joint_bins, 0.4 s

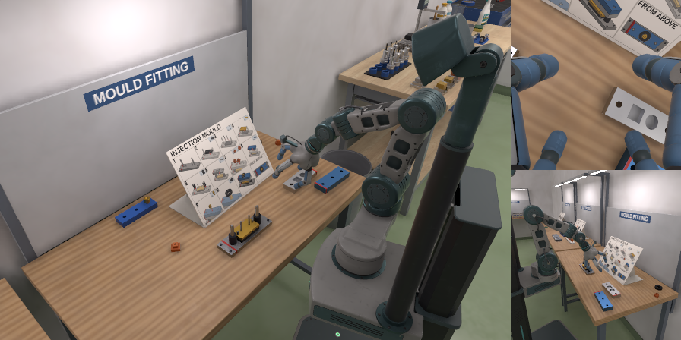R joints 99 -84 -17 144 0 20 106, 367 -258 997, 52 -15 -84, -48 -86 -14, 103, tips 0 -61 158, 61 0 158, 0 61 157, -61 0 157. Torso joints 591. Base. Camera 42 817 1819, 32 -74 -59, -92 -39 -1

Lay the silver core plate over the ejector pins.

194 114 189 93 125 98 164 164 128 128 128 128 128 128 128 128 128 128 128 128 127 128 128 128
